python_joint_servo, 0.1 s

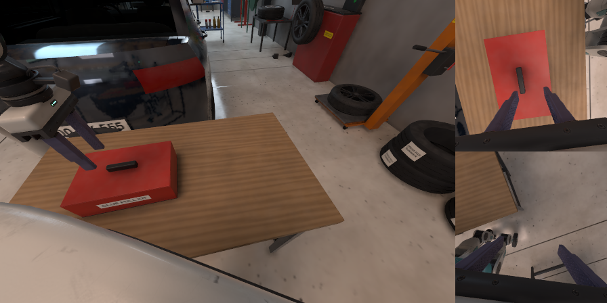R joints -7 114 34 110 -58 104 -148, 337 -380 333, 0 0 -100, 0 -100 0, 128. L joints 98 99 -79 125 100 -105 -34, 287 438 205, 1 -1 -100, -87 -50 0, 60. Torso joints 374. Base. Head 17 49. Camera 144 23 520, 62 19 -76, 30 -96 0
right.servo_j([-0.126, 1.986, 0.585, 1.917, -1.017, 1.810, -2.577])
right.gripper.move(0.128)
left.servo_j([1.707, 1.735, -1.383, 2.174, 1.741, -1.837, -0.588])
left.gripper.move(0.060)
torso.move(0.374)
base.move(0.000, 0.000, 0.000)
head.move(0.300, 0.860)

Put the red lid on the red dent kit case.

finish()
